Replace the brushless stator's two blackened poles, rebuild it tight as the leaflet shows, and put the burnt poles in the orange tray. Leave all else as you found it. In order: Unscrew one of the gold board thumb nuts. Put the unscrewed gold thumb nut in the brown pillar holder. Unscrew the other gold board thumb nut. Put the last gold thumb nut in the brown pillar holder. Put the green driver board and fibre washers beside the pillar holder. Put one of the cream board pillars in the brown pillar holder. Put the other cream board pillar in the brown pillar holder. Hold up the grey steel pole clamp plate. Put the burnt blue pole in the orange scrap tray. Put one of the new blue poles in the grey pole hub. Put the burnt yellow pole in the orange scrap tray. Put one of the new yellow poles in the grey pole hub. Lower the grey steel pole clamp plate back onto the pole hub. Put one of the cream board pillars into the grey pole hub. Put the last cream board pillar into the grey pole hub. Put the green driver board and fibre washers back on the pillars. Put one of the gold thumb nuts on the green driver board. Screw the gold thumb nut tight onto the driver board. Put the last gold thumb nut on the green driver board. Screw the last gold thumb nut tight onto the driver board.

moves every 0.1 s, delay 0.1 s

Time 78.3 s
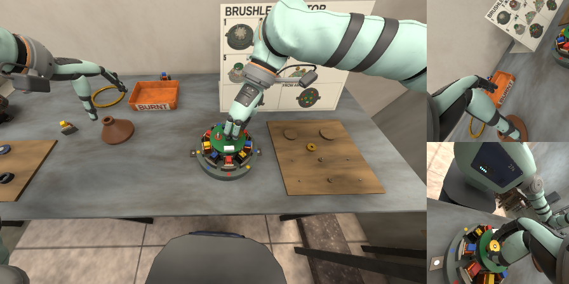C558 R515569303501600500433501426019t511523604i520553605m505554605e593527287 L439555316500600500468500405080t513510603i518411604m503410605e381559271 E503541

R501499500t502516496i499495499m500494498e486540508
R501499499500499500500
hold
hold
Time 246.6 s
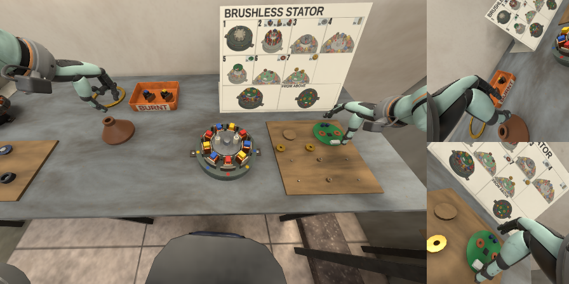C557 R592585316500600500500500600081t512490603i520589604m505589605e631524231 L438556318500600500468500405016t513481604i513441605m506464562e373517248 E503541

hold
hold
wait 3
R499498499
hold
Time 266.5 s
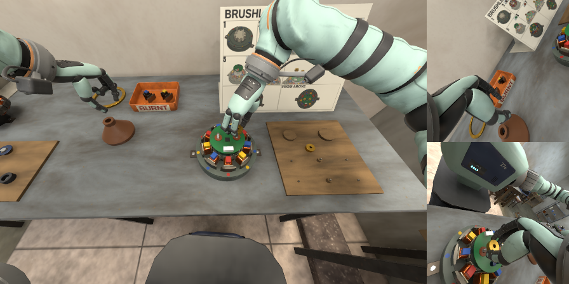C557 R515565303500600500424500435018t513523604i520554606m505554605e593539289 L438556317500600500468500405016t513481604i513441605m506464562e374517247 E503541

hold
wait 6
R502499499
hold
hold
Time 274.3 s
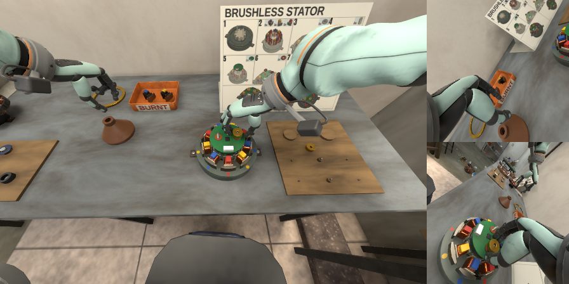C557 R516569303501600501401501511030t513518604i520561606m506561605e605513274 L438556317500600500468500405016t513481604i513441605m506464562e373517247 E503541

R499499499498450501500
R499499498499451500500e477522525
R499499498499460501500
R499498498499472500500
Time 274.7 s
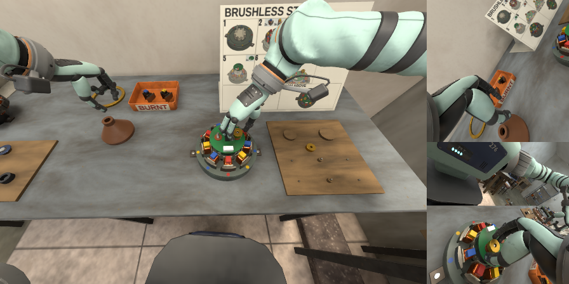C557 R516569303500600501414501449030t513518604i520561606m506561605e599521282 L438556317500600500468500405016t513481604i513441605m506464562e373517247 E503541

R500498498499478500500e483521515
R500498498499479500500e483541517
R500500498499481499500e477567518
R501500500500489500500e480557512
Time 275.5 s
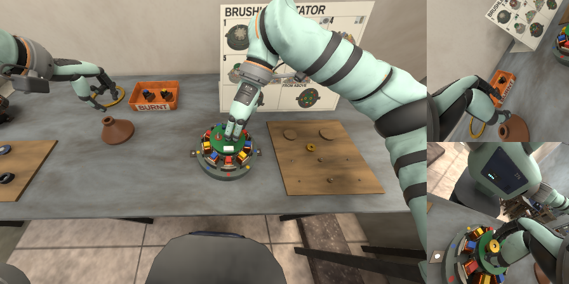C557 R515569303499600500441500419030t513518604i520561606m506561605e588546291 L438556317500600500468500405016t513481604i513441605m506464562e373517247 E503541

hold
Rt500505500i500494500m500495500
hold
Ri500494500m500495500
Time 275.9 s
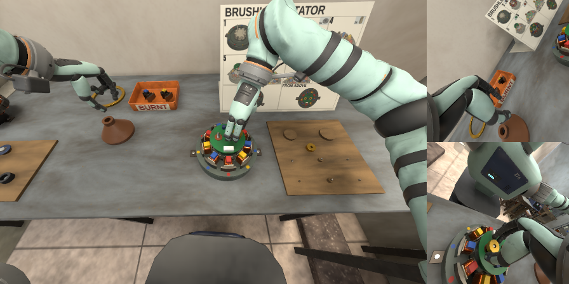C557 R515569303499600500441500419024t513521604i520557606m506558605e588546291 L438556317500600500468500405016t513481604i513441605m506464562e373517247 E503541

R501499498500501500500t499504500i500494500m500495500
R501499498500502500500t500501500i500498500m500499500
R501498499500503500500t500507498i500497499m500497499
R501499499500505500500t501514496i499495498m499495498
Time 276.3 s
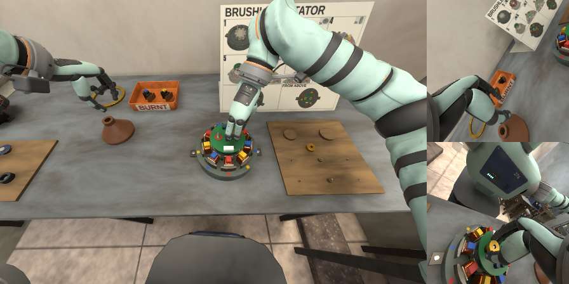C557 R515569303500600500439500421021t513521605i520555606m506556606e588546291 L438556317500600500468500405016t513481604i513441605m506464562e374517247 E503541

R501499499500511500500t502517495i499493497m499493497
R501498499500528500500
R501499499500545500500t502516495i499491498m500492497e529509485
R501498498500553500500
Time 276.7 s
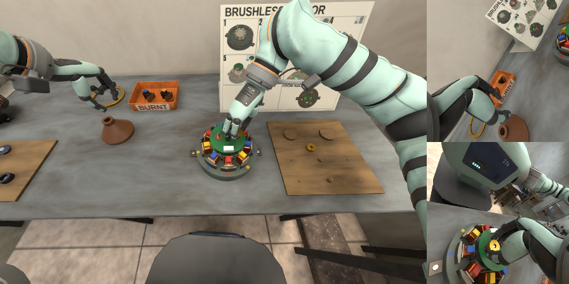C557 R515569303500600500412500452018t512524604i520554605m505555605e596548287 L438556317500600500467500405016t513481604i513441605m506464562e373517247 E503541

R501498499500555500500
R501499499501554500500t503516495
R501499499501554501500e517481487
R501499499500554501500
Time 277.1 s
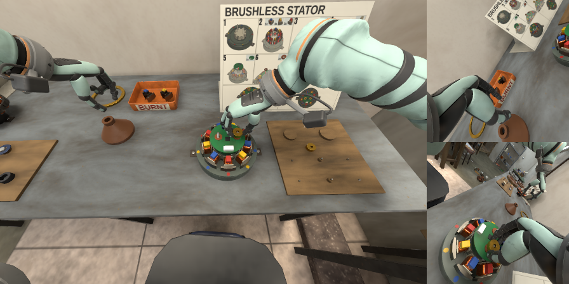C557 R515569303501600500403501523018t512524604i521554606m505555605e605543281 L438556317500600500467500405016t513481604i513441605m506464562e373517247 E503541

R501499499500554500500
R500499499500555500500
R500499499501555500500
R501499499501554500500
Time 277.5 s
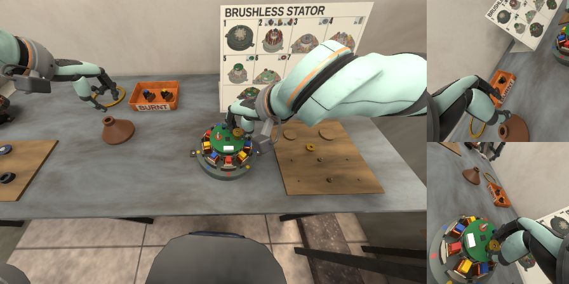C557 R515569303500600499461501592018t512524604i521554606m505555605e600525283 L438556317500600500468500405016t513481604i513441605m506464562e373517247 E503541

R501498499500554499500
R501498499500555499500t504515495i498491496
R501499499500554498500
R500500497500549498500e436440479
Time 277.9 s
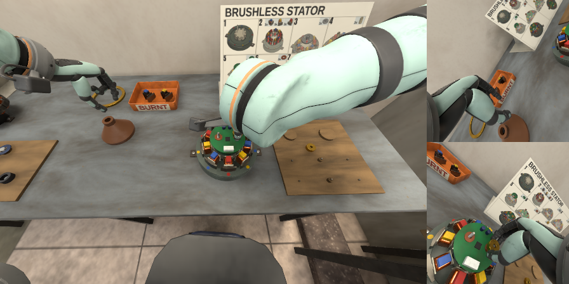C557 R515569303499600499541501591018t513524604i521554605m505555605e577503284 L438556317500600500468500405016t513481604i513441605m506464562e374517247 E503541

R501499497500544498500e428432459
R502498498500546498500e422443450
R502498499501551499500e420467453
R501497500502543500500t500514496i497489497e437487466
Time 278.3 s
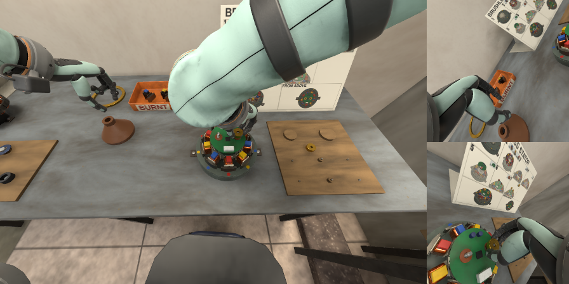C557 R516569303500600499591500541018t516524604i521555605m505554605e545479265 L438556317500600500468500405016t513481604i513441605m506464562e374517248 E503541

R501497500501521500500
R502498500500505500500
hold
hold
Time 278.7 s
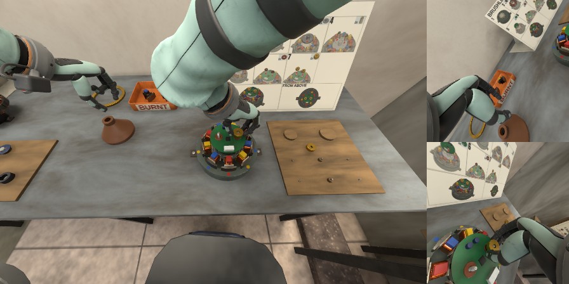C557 R516569303500600500597500523018t514523604i520554605m505554605e538478261 L438556317500600500468500405016t513481604i513441605m506464562e374517247 E503541

Rt501509498i499495499m500497499
R501498499500499500500t500501500i500499500m500499500
R501498499500497500500t500499500i500501500m500501500
R501499498500492500500t500498500i500501500m500502500
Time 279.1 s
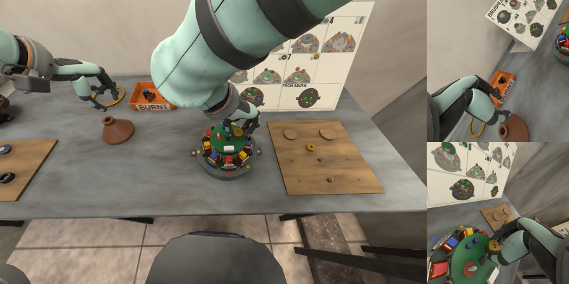C557 R516569303500600500597500526021t514522605i520555605m505555605e538478261 L438556317500600500468500405016t513481604i513441605m506464562e374517247 E503541

R501499498500476500500t500498500i500502500m500502500e521499508
R501499499500460500500t500498500i500503500m500503500
R501499499500452501500t500497500i500503500m500504500e544500511
R501498499500450501500t500498500
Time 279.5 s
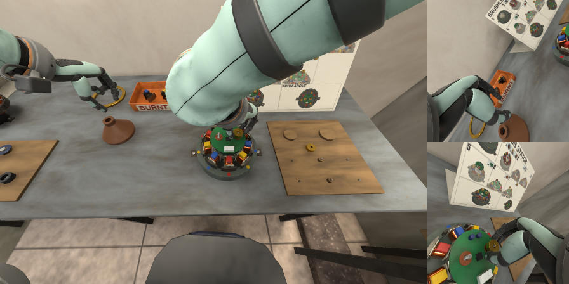C557 R516569303500600499570500571026t514519604i520558605m505558605e552477264 L438556317500600500467500405016t513481604i513441605m506464562e374517248 E503541

R501498499501451500500i500502500
R501499499501451500500t499499500
R501499499500451501500i500501500
R501499499499451501500t499500500
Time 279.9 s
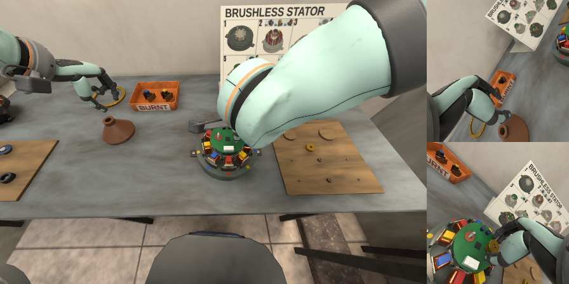C557 R515569303501600500502500600030t513518604i520560606m505560605e577484269 L438556317500600500467500405016t513481604i513441605m506464562e374517248 E503541

R502499499500451501500
R502499499500450501500
R502499499500451500500
R501499500500453501500
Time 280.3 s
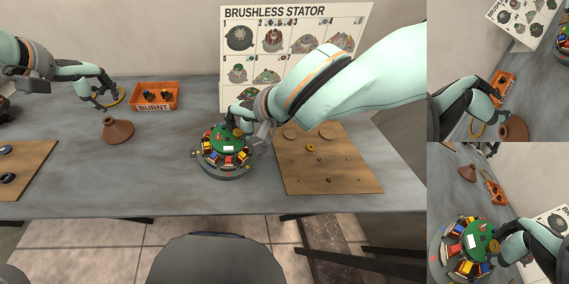C557 R515569303501600500432501574030t513518604i520560606m505560605e598498270 L438556317500600500468500405016t513481604i513441605m506464562e373517247 E503541

R501499500499453501500
R501499500499453501500
R500499500499452501500
R500499500499451501500
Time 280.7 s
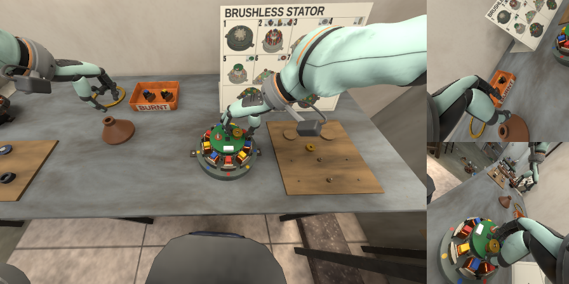C557 R516569303501600501401501511030t513518604i520560606m505560605e604512274 L438556317500600500468500405016t513481604i513441605m506464562e373517247 E503541

R500499499499450501500
R499499498499451500500
R499499498499461500500
R499499498498474500500
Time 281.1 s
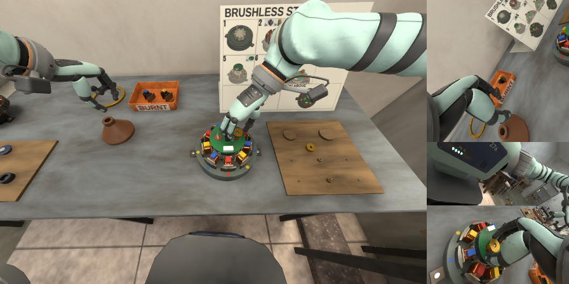C557 R516569303500600501417501445029t513518604i520560606m505560605e597523284 L438556317500600500468500405016t513481604i513441605m506464562e373517247 E503541

R500498498499481500500e485512512
R500498498500483500500e486524513
R500499498499483500500e484544515
R500499498499484500500e477568516
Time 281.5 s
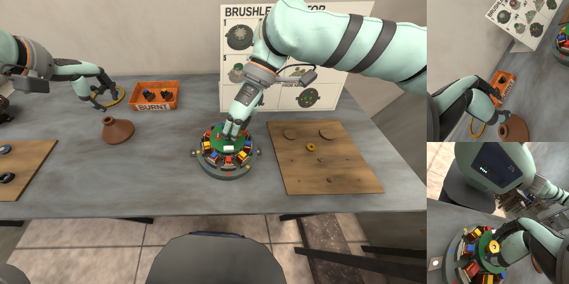C557 R515569303500600500436500423029t513518604i520560606m505560605e592534289 L438556317500600500468500405016t513481604i513441605m506464562e373517247 E503541

R501500500500491500500e481555510
hold
hold
R501499498
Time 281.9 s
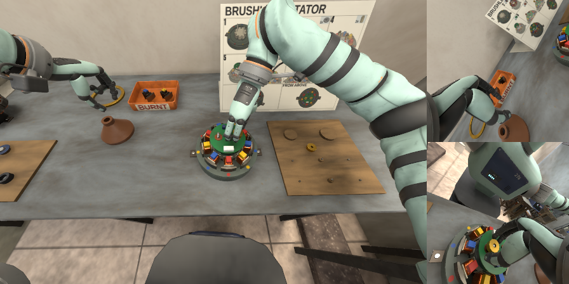C558 R515569303499600500442500419030t513518604i520560606m505560605e587547291 L438556317500600500468500405016t513481604i513441605m506464562e373517247 E503541

Rt500503500i500496500m500497500
R501499499t500505500i500494500m500495500
R501499499500501500500t500505500m500495500
Rt500505500i500494500m500495500
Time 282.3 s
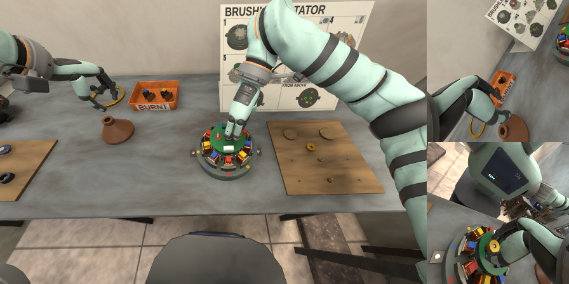C557 R515569303500600500441500419022t513521605i520556606m505557605e587548291 L438556317500600500468500405016t513481604i513441605m506464562e373517247 E503541

R501498498500501500500t500501500i500498500m500499500
R501498499500502500500t500506499i499496499m500497499
R501499499500503500500t501513496i499494497m500495497
R501499499500505500500t501517495i499492497m500492497
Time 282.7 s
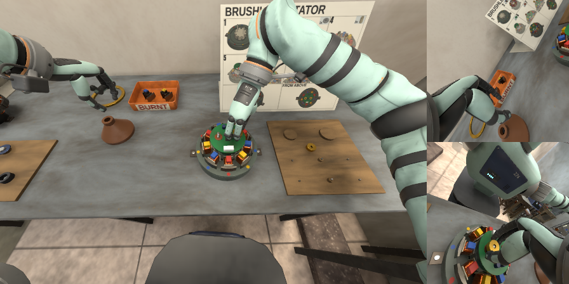C557 R515569303500600500439500421020t513522605i520554606m505555605e588548291 L438556317500600500468500405016t513481604i513441605m506464562e374517247 E503541

R501498499500510500500m500493497
R501498499500526500500t501516495i499491498m500492497
R501498499501541500500t502516495e525510486
R501498498501547500500
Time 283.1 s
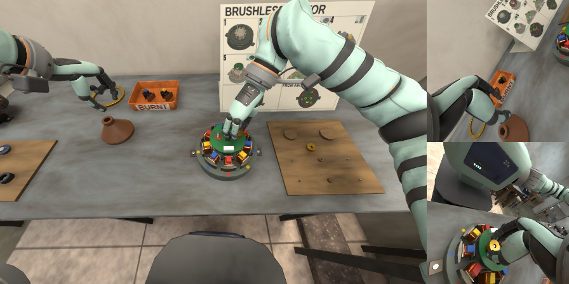C557 R515569303501600500414501449018t512524604i521554605m506555605e595550287 L438556317500600500468500405016t513481604i513441605m506464562e373517247 E503541

R501499498500549501500
R501499499500549501500
R501498499500549500500
R501498499500549500500e512481493
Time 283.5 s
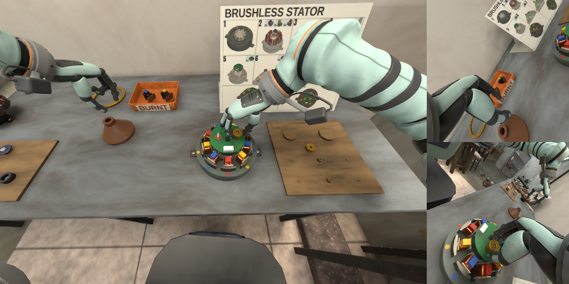C557 R515570303501600500401501512018t511524604i521554606m506555605e603549282 L438556317500600500467500405016t513481604i513441605m506464562e373517247 E503541

R501499499500549501500t504515495m499491497
R501499499500549501500
R501498499501549500500
R501498498501549499500
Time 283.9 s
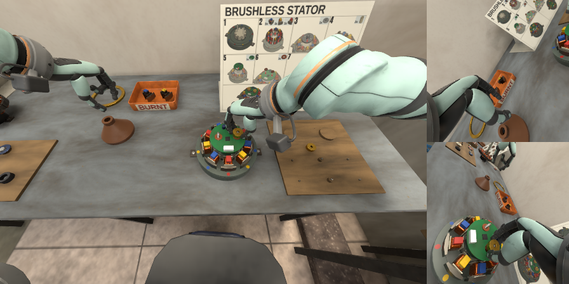C557 R515569303500600500443500582018t513524604i521554606m505555605e603533282 L438556317500600500468500405016t513481604i513441605m506464562e373517247 E503541

R500498498500549500500t503515496i497490497m500492497
R500498499500549500500
R501498498500549499500
R501498498500549499500
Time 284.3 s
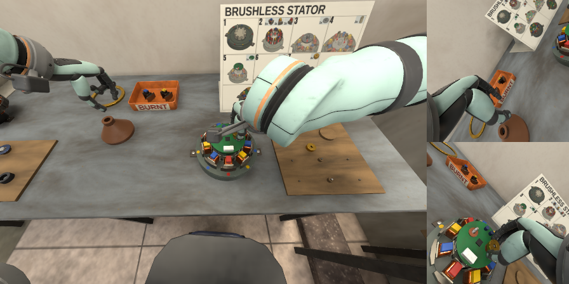C557 R515569303499600500514501599018t513524604i520554606m505555605e586512285 L438556317500600500468500405016t513481604i513441605m506464562e373517247 E503541

R500499497500548498500e442442486
R500500497499547498500e429427464
R501499497499546499500e421433450
R502498498501547499500e422457451
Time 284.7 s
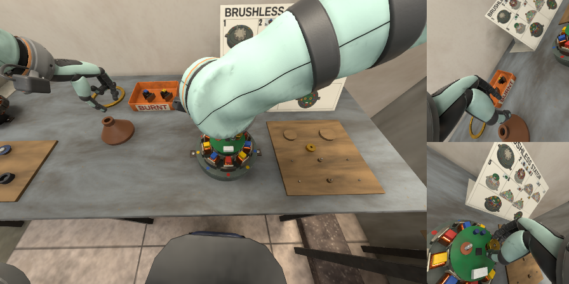C557 R515570303500600499576501565018t515524604i520555606m505554605e557484272 L438556317500600500468500405016t513481604i513441605m506464562e374517247 E503541

R502498499501547500500e429480461
R501497500501532500500e454495477
R501498500501512500500t499515495m500494498
R501498499
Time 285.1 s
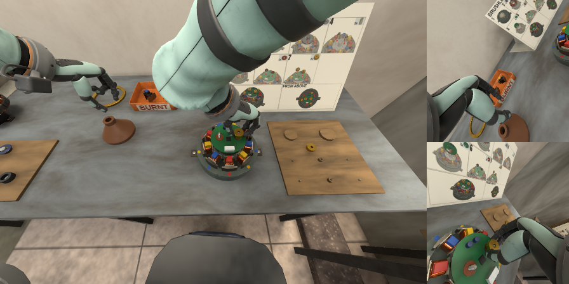C557 R516569303500600500597500523018t514523604i520554606m505554605e538478261 L439556317500600500468500405016t513481604i513441605m506464562e374517248 E503541

R501498499500500500500
hold
Rt500514496i499492497m500495498
Rt500506499i500497499m500498499
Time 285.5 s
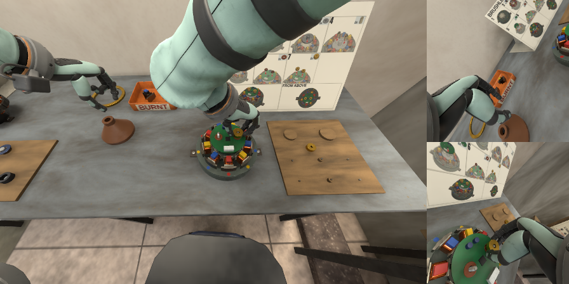C557 R516569303500600500597500523018t514523604i520554606m505554605e537478261 L438556317500600500468500405016t513481604i513441605m506464562e374517247 E503541

Rt500499500i500501500m500501500
R501498498500497500500t500499500
R501499498500494500500t500498500i499502500m500502500
R501499499500480500500t500498500i499502500m500502500e520500509
R501498499500462500500t500495500i500505500m500505500
